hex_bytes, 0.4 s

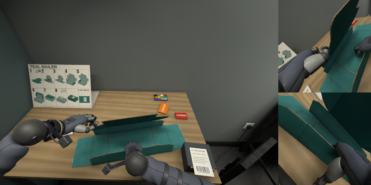R -37 643 266, 7 100 -2, -25 3 97, 96, tips 15 -13 123, 21 106 124, 4 107 125, -13 107 122, -28 104 102. L -225 493 310, 14 99 8, -39 13 -91, 0, tips 53 -89 73, 23 -81 105, 4 -84 111, -13 -78 106, -32 -68 91. Base. Camera 1522, 0 64 77, 100 0 0

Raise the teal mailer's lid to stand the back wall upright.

8008008008008008000008008008008008008008008008008008008008008008008638C88627B980D862FFF800800800800800800800800800800800800800800800800800800
